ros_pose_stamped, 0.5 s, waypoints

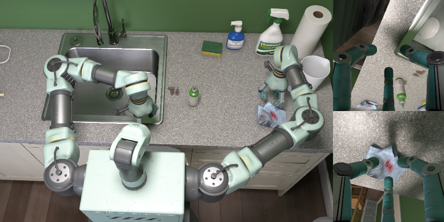R 493 -509 985, -15 -3 -99, -13 -99 5, 37, tips 0 -27 146, 23 13 146, -23 14 146. L 335 20 1070, 0 0 -100, 54 84 0, 46, tips 0 31 147, 27 -15 146, -27 -15 146. Camera -235 -117 2169, 48 4 -88, 4 -100 -2
right_pose: {position: {x: 0.4930, y: -0.5090, z: 0.9849}, orientation: {x: 0.995, y: -0.068, z: -0.071, w: 0.022}}
right_gripper: {position: 0.0372}
right_thumb: {thumb_x: 0.0000, thumb_y: -0.0267, thumb_z: 0.1461}
right_index: {index_x: 0.0227, index_y: 0.0129, index_z: 0.1462}
right_middle: {middle_x: -0.0233, middle_y: 0.0137, middle_z: 0.1462}
left_pose: {position: {x: 0.3345, y: 0.0198, z: 1.0695}, orientation: {x: -0.284, y: -0.959, z: -0.001, w: 0.001}}
left_gripper: {position: 0.0464}
left_thumb: {thumb_x: 0.0000, thumb_y: 0.0309, thumb_z: 0.1466}
left_index: {index_x: 0.0273, index_y: -0.0152, index_z: 0.1465}
left_middle: {middle_x: -0.0275, middle_y: -0.0153, middle_z: 0.1463}

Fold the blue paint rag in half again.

right_pose: {position: {x: 0.4988, y: -0.5085, z: 0.9348}, orientation: {x: 0.945, y: -0.297, z: -0.131, w: 0.044}}
right_gripper: {position: 0.0373}
right_thumb: {thumb_x: 0.0000, thumb_y: -0.0269, thumb_z: 0.1464}
right_index: {index_x: 0.0231, index_y: 0.0137, index_z: 0.1467}
right_middle: {middle_x: -0.0230, middle_y: 0.0135, middle_z: 0.1464}
left_gripper: {position: 0.0463}
left_thumb: {thumb_x: 0.0000, thumb_y: 0.0312, thumb_z: 0.1471}
left_index: {index_x: 0.0272, index_y: -0.0155, index_z: 0.1468}
left_middle: {middle_x: -0.0279, middle_y: -0.0158, middle_z: 0.1466}
